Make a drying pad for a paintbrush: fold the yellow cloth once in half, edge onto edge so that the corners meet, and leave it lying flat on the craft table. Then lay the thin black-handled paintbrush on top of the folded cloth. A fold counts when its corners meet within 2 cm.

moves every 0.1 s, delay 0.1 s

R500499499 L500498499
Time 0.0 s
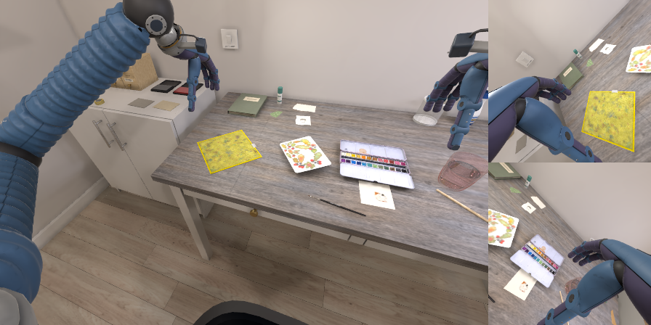C543 R593561339500600500534500594116t515473639i523611642m506611642r489611637e680548247 L467566391500600500466500406116t515527639i523389642m506389642r490388637e356574341

hold
Lr500512501
Lr499551491
Li501500500r500571464
Lr502557437
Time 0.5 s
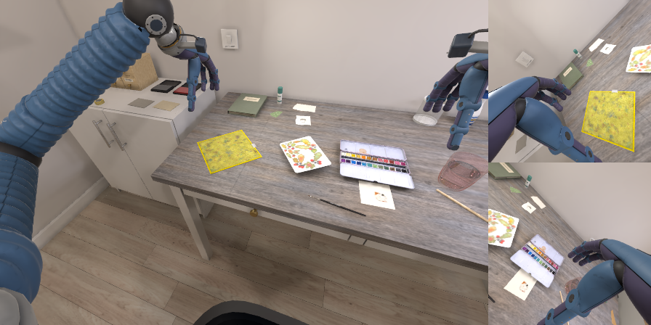C543 R593561339500600500534500594116t515473639i523611642m506611642r489611637e680548247 L467566391500600500466500406116t515527639i523389642m506389642r489429633e356574341

Lr502524448
hold
Lr501500493
hold
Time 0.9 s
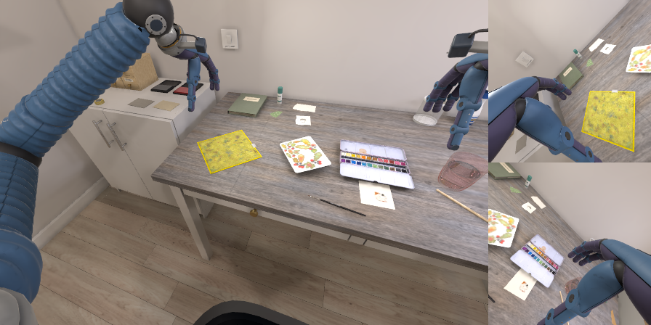C543 R593561339500600500534500594116t515473639i523611642m506611642r489611637e680548247 L467566391500600500466500406116t515527639i524389642m506389642r491468572e356574341

L503503498500498500500t500497501i500504500m500504500
L506511498500494500500t500493502i500507500m500507500
L509521498500489500500t500491502i500509500m500510500
L512529497500485500500t500489502i500510500m500510500
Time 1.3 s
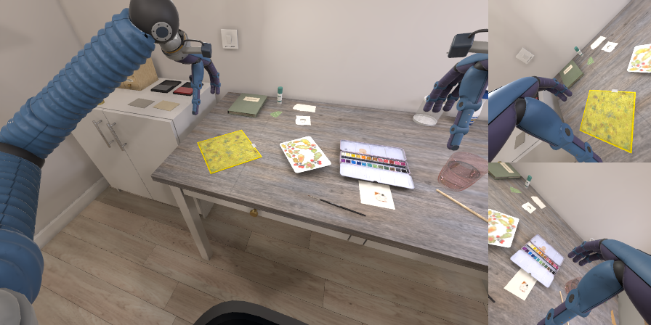C543 R593561339500600500534500594116t515473639i523611642m506611642r489611637e680548247 L469570391500600499472500404112t515523640i524395642m506395642r492469571e357575342

L515533497501483500500t500491503i500510500m500510500
R501498498 L516534497501482501500t500491501i500510500m500510500
L515534497500482501500t500489500i500510500m500510500e516510510
L515535497500483500500t500489498i500510500m500510500e514503509
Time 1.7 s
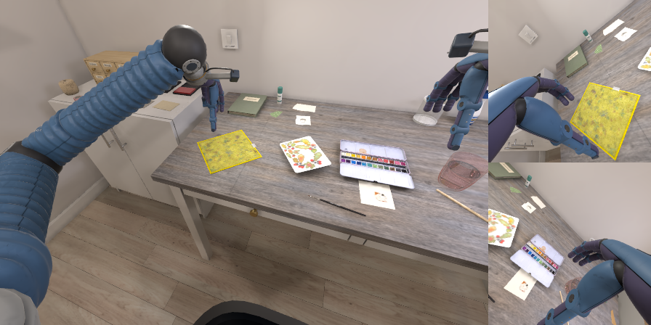C543 R593561338500600500534500594116t515473639i523611642m506611642r489611637e680548247 L475584391500600500497500400084t515508644i524409642m506409642r492469571e362582345

L515534497500483500500t499494499i500511500m500511500e514501510
L515535497500482500500i500511500m500511500e516498512
L515535497501482501500t500497497i500510500m500511500e516494513
L514535497501483501500t501495499i500510500m500510500e517493513
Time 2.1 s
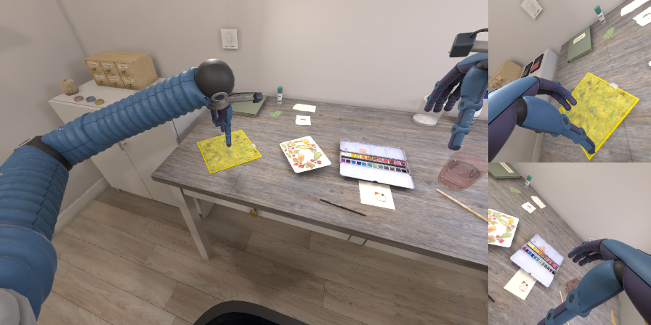C543 R593561338500600500534500594116t515473639i523611642m506611642r489611637e680548247 L481600390500600500523500403064t514502643i524423642m506423642r492469571e368582349

L511536497500486500500t500495501i500510500m500510500e513492510
L507537499500491500500t500493501i500505500m500505500e507495506
R499498499 L503532499500496500500t500490501i500505500m500504500e504502502
L501524499t500489501
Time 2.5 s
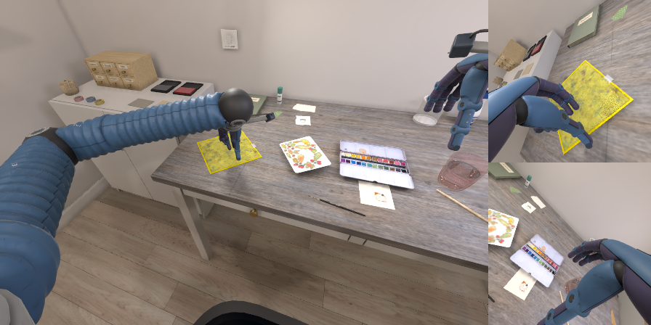C543 R593561338500600500534500594116t515473639i523611642m506611642r489611637e680548247 L485616390499600500540500408046t515494644i524433642m506434642r492469571e373579353

L500514499t500489501i500502500
L499505499t500496501i499503499m500503499
Lt501483501i499509497m500509497r500500497
L500498499t500499499i500499500m501500500r499500500
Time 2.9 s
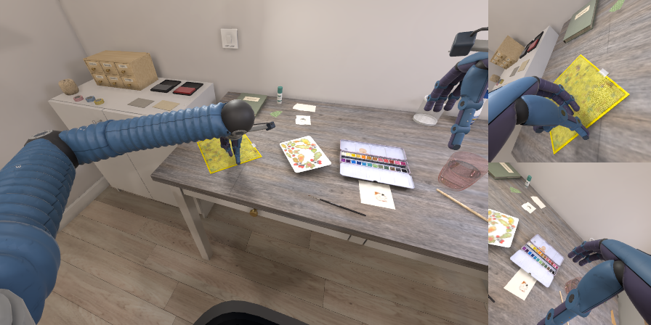C543 R593561338500600500534500594116t515473639i523611642m506611642r489611637e680548247 L485622389500600500540500408030t515483645i523438642m506438641r492469570e373581352

Lt500496500i500499500m501500500r499500500
Lt499505499i501495502m500495502r500500502
hold
L499497499
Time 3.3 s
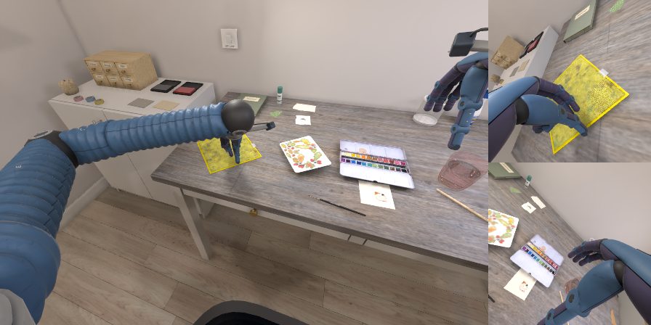C543 R593561338500600500534500594116t515473639i523611642m506611642r489611637e680548247 L485622389500600500540500408027t515479645i524437642m506437642r491469570e373581352

Lt500501500i500499500
hold
L500498499
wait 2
L500504499
L500509499
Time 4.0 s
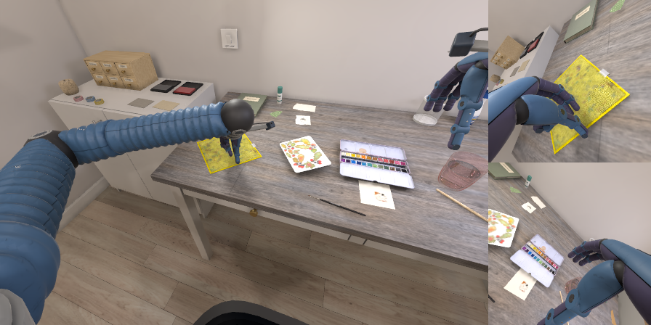C543 R593561338500600500534500594116t515473639i523611642m506611642r489611637e680548247 L485622389500600500540500408030t515481644i524436642m506436642r491469571e372581352

L499510499
L499507500
L500506500
L500505499
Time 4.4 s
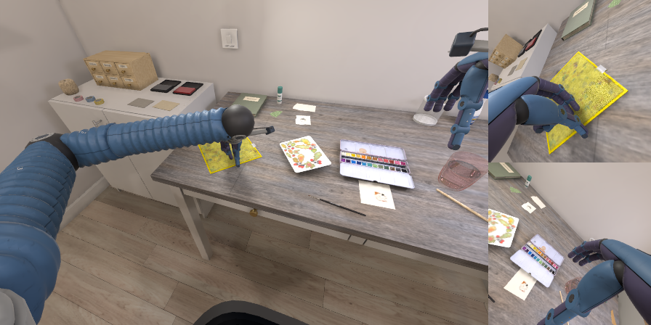C543 R593561338500600500534500594116t515473639i523611642m506611642r489611637e680548247 L485626389499600500540500408030t515481644i524436642m506436642r491469571e372583352

L500502499
L500502499
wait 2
Lt500496500i500503500m500503500
Lt500495500i500504500m500505500
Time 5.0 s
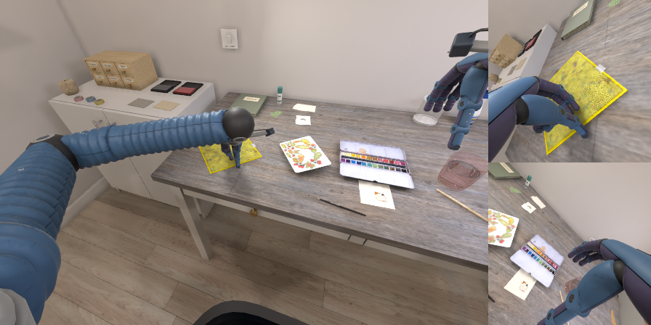C543 R593561339500600500534500594116t515473639i523611642m506611642r489611637e680548247 L485627390500600500540501408029t514481644i524436642m506437642r491469571e372583352

Lt500495500i500504500
Lt500495500i500504501m500504501
Lt500495500i500504501m500504501
L500501498t500495500i500504500m500505500
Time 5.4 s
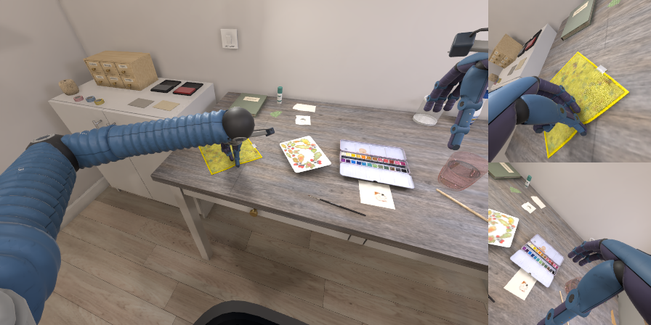C543 R593561338500600500534500594116t515473639i523611642m506611642r489611637e680548247 L485627390500600500540501408019t514476644i524442642m506442642r491469571e372583352

Lt500495500i500505500m500505500
Lt500495500i500505500m500505500
Li500504500m500504500
Lt501496499i500505500m500505500
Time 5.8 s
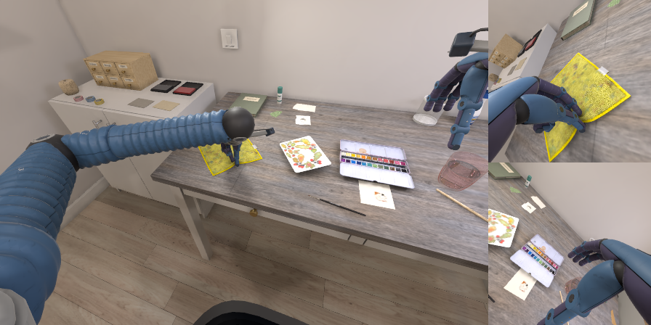C543 R593561338500600500534500594116t515473639i523611642m506611642r489611637e680548247 L485627390500600500540500408007t514471644i524448642m506449642r491469571e372583352

Lt501496499i500504500m500504500
Lt500495499i500504500m500504500
Lt500499500i500505500m500505500
Lt500492500i499503499m500503499r500500499
Lt502474497i497509495m499510494r500499497
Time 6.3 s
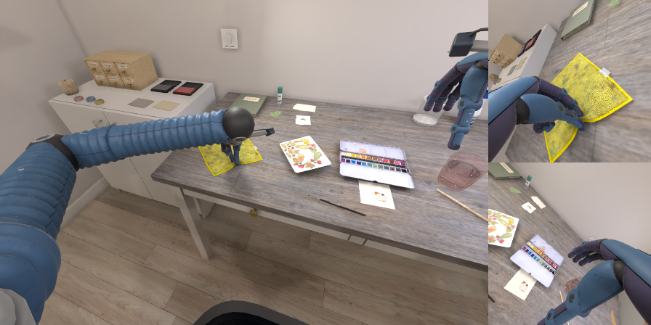C543 R593561338500600500534500594116t515473639i523611642m506611642r489611637e680548247 L485627390500600500540500408001t515470644i524454642m506453642r491469571e372583352

Lt503457491i495515491m499516489r500500496
Lt504452488i495518490m499518488r500500496
Lm501517490r500499496
Lm502515491r500499496
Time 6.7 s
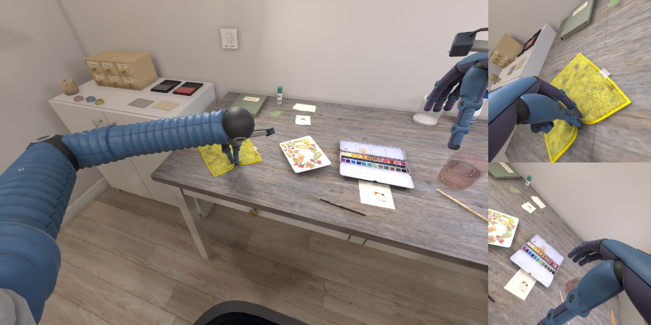C543 R593561338500600500534500594116t515473639i523611642m506611642r489611637e680548247 L485627389500600500540500408000t513465644i519452641m503455640r491468566e372583352

Lr500499497
Lr500499497
L499499500r500499497
L498491502r500499497
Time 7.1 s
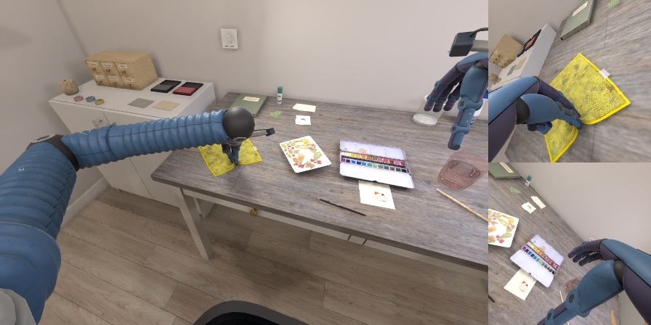C543 R593561338500600500534500594116t515473639i523611642m506611642r489611637e680548247 L485627389500600500540500408000t512465643i517452641m504455640r491466561e372583352

L497482505r500499497
L496473508499499499500r500498498
L494470512498499499500
L492471518496500498500e497486501
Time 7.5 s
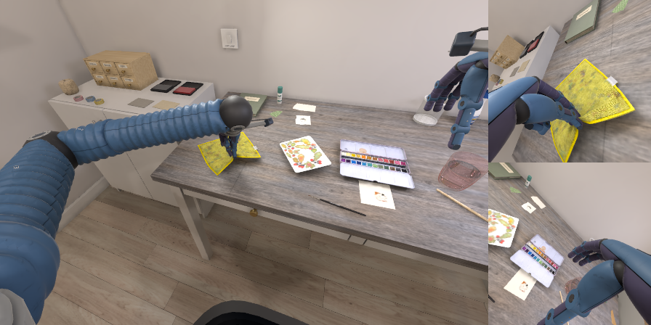C543 R593561338500600500534500594116t515473639i523611642m506611642r489611637e680548247 L484619392500600499541499409000t512465643i517452641m504455640r491464558e372581352

L489474523493500497500i501520490
L487477528490500496500
L486483530488500495500
L486491531486500493500m500517490
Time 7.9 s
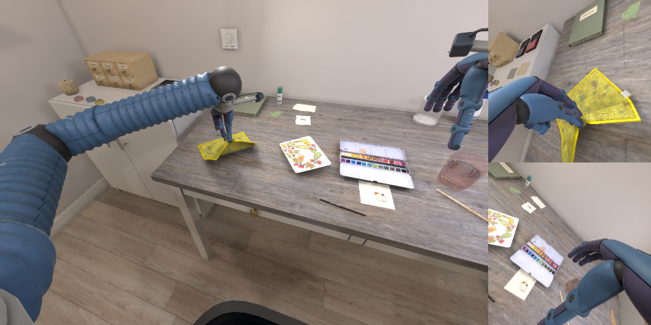C543 R593561338500600500534500594116t515473639i523611642m506611642r489611637e680548247 L480610402505599487540486410000t515465644i522452642m505455640r491464558e370576352

L486499530485500492500
L487505529484500492500t504455488
L488509527484500493500
L490515523486500494500i495520490
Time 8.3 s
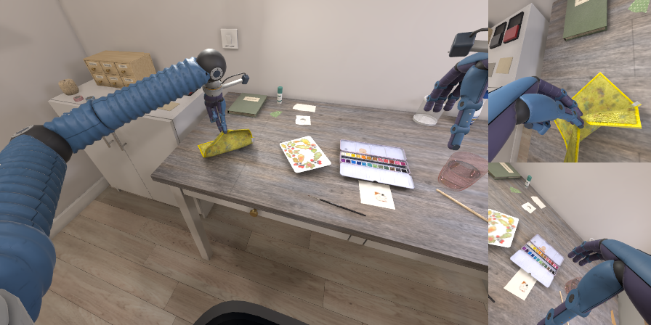C543 R593561338500600500534500594116t515473639i523611642m506611642r489611637e680548247 L474610414516592464537461416000t516465644i523452642m506455641r491464558e369576351

L491518519487500494500e507507503
L492519516489500495500m498518490
L493519515490500495500t502453487m498518489
L495519512492500496500i490517491
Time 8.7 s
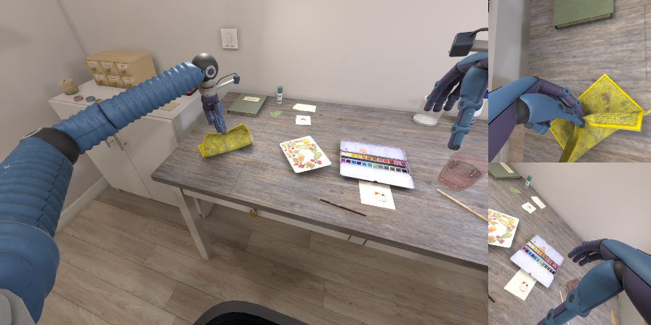C543 R593561338500600500534500594116t515473639i523611642m506611642r489611637e680548247 L471618422523582448533443425000t518465644i528455641m506457641r491464558e372578352

L496515509494500497500t501454487
L498508504496500499500t500467494i492510495m499509494r500502503
Lt498493500i495496499m500493499r500504508
Lt497511500i498487500m501483501r500502509
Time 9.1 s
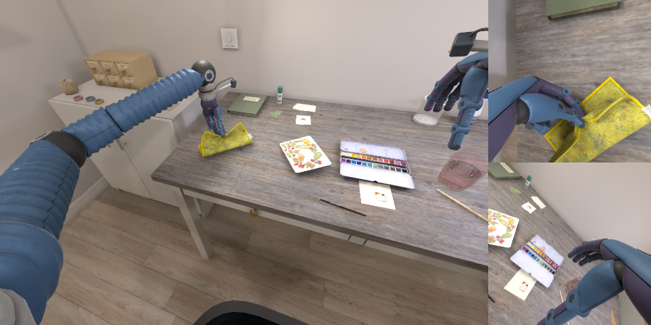C543 R593561338500600500534500594116t515473639i523611642m506611642r489611637e680548247 L470623425526576440531435430000t517464644i525453642m505456640r491466560e374582353

Lt498516501i499487500m502483502r500501507
Lt498516500i499489500m501488502r500501505
Lt500506500i499496500m500497501
Lt500500499
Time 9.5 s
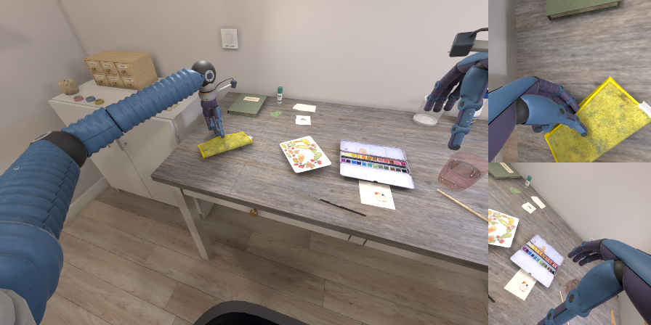C543 R593561338500600500534500594116t515473639i523611642m506611642r489611637e680548247 L470623425526576441531435430026t514480645i523438642m506439642r491468570e374582353

Lt500498500
Lt500499500
hold
hold
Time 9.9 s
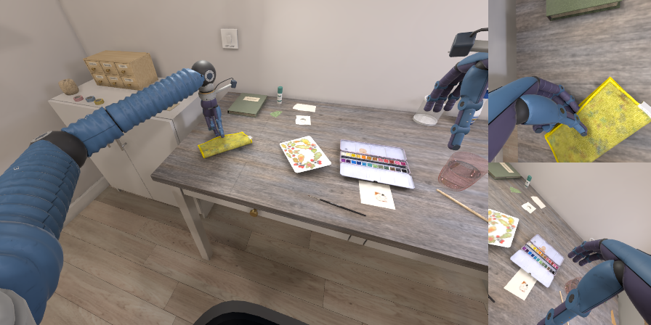C543 R593561338500600500534500594116t515473639i523611642m506611642r489611637e680548247 L470623425526576441531436430024t515478644i523438642m506439642r491468570e374582353

hold
Rr500490501
Rr499454493
Ri501500500r500431467
Rr502440441
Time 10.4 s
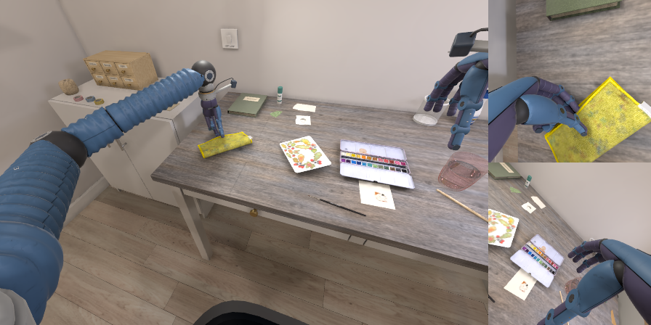C543 R593561338500600500534500594116t515473639i523611642m506611642r489575634e680548247 L470623425526576441531436430024t515478644i523438642m506439642r491468570e374582353

Rr502472450
Rr502493475
Rr501499492
Rr500500494 Lm501500500
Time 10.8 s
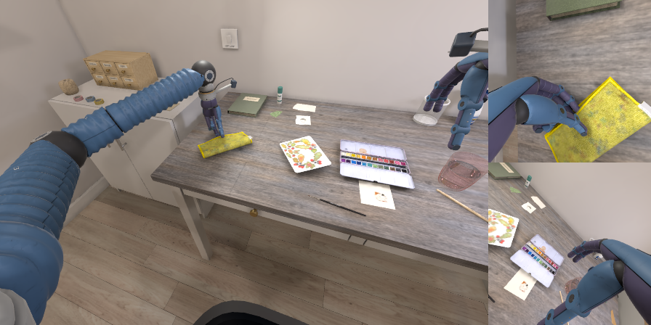C543 R593561338500600500534500594116t515473639i524611642m506611642r491531576e680548247 L470623425526576441531436430024t515478644i523438642m506439642r491468570e374582353

R497504499t500503501i500497500m500497500 L499495503
R491513499500501500500t500506502i500493500m500493500 L496491509
R483524499499502500500t500509502i500491500m500490500 L494485513502500500500
R475534500499503501500t500510502i500490500m500490500 L494479512504500501500m499500500
